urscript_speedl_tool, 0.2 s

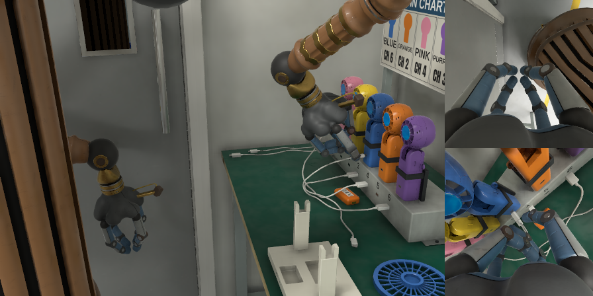R 312 470 1092, 59 80 8, -79 60 -11, 0, tips 0 34 115, 22 0 178, -1 -8 140, -22 0 179. L -276 716 1074, 13 99 9, 82 -6 -57, 16, tips 0 18 179, 18 0 178, 0 -18 179, -17 0 178. Base. Camera 1386, -1 38 93, 100 4 0

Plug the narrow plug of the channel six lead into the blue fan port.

speedl(in_tool([0.001, 0.001, -0.001, 0.00, 0.00, 0.00]), a=5) # right
rq_move(255) # right
set_thumb([0.000, 0.000, -0.005]) # right
set_index([0.000, 0.000, 0.000]) # right
set_middle([0.000, 0.000, 0.000]) # right
set_ring([0.000, 0.000, 0.000]) # right
speedl(in_tool([0.000, 0.000, 0.000, 0.00, 0.00, 0.00]), a=5) # left
rq_move(234) # left
set_thumb([0.000, 0.000, 0.000]) # left
set_index([0.000, 0.000, 0.000]) # left
set_middle([0.000, 0.000, 0.000]) # left
set_ring([0.000, 0.000, 0.000]) # left
set_base([0.000, 0.000, 0.00])
